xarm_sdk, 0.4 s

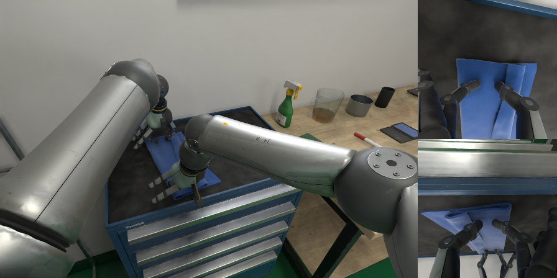R 534 311 991, 28 35 -89, -77 64 1, 15, tips 0 -17 145, 23 102 129, 0 16 146, -23 98 133. L 694 507 990, 8 13 -99, 78 -63 -1, 25, tips 0 22 145, 23 -101 131, 0 -20 146, -23 -103 129. Camera 135 41 1530, 72 34 -61, 43 -90 0
right.set_servo_cartesian([534.1, 311.1, 990.9, 179.2, 26.8, -130.0])
right.set_gripper_position(104)
right.move_thumb(0.0, -17.5, 144.9)
right.move_index(23.0, 102.3, 129.0)
right.move_middle(0.0, 15.6, 146.2)
right.move_ring(-23.0, 98.5, 132.8)
left.set_servo_cartesian([694.3, 506.9, 990.2, -179.2, -8.8, 50.9])
left.set_gripper_position(165)
left.move_thumb(0.0, 21.8, 145.2)
left.move_index(23.0, -100.7, 130.9)
left.move_middle(0.0, -20.4, 146.4)
left.move_ring(-23.0, -102.6, 129.2)

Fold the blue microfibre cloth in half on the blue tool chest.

right.set_servo_cartesian([533.8, 312.6, 984.7, 179.2, 26.2, -130.1])
right.set_gripper_position(108)
right.move_thumb(0.0, -17.9, 145.6)
right.move_index(23.0, 102.4, 128.9)
right.move_middle(0.0, 15.8, 146.2)
right.move_ring(-23.0, 103.2, 128.2)
left.set_servo_cartesian([694.1, 509.2, 985.2, -179.2, -8.6, 50.9])
left.set_gripper_position(163)
left.move_thumb(0.0, 21.7, 145.3)
left.move_index(23.0, -103.3, 129.2)
left.move_middle(0.0, -20.5, 146.7)
left.move_ring(-23.0, -102.7, 129.4)
